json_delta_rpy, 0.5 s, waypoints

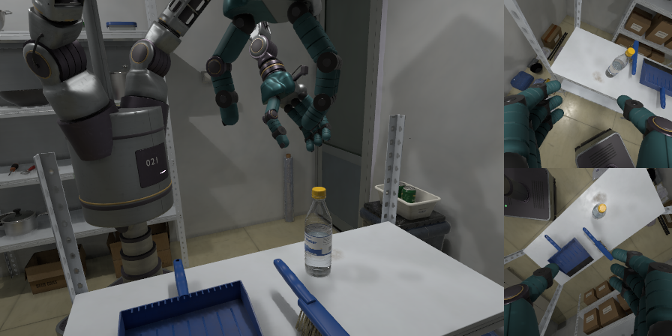R 796 -335 412, 0 0 -100, 99 11 0, 119, tips 0 -82 232, 37 65 234, 0 65 234, -37 65 234. L 714 77 274, 50 -36 -79, -40 -90 15, 127, tips 0 83 232, 37 -73 235, 0 -73 235, -37 -73 235. Camera 994 -821 471, -43 85 -29, 90 44 -5

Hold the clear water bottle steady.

{"right": {"position": {"x": 25.6, "y": 84.9, "z": -25.5}, "rotation": {"roll": 0.3, "pitch": -0.2, "yaw": -42.0}, "grip": 0.38, "thumb": {"thumb_x": 0.0, "thumb_y": 22.3, "thumb_z": -0.1}, "index": {"index_x": 0.0, "index_y": -22.8, "index_z": 0.1}, "middle": {"middle_x": 0.0, "middle_y": -22.8, "middle_z": 0.1}, "ring": {"ring_x": 0.0, "ring_y": -22.8, "ring_z": 0.1}}, "left": {"position": {"x": 8.7, "y": -69.1, "z": -80.8}, "rotation": {"roll": -8.6, "pitch": -18.8, "yaw": -9.4}, "grip": 0.55, "thumb": {"thumb_x": 0.0, "thumb_y": -13.4, "thumb_z": 0.0}, "index": {"index_x": 0.0, "index_y": 5.8, "index_z": 0.0}, "middle": {"middle_x": 0.0, "middle_y": 5.8, "middle_z": 0.0}, "ring": {"ring_x": 0.0, "ring_y": 5.8, "ring_z": 0.0}}}
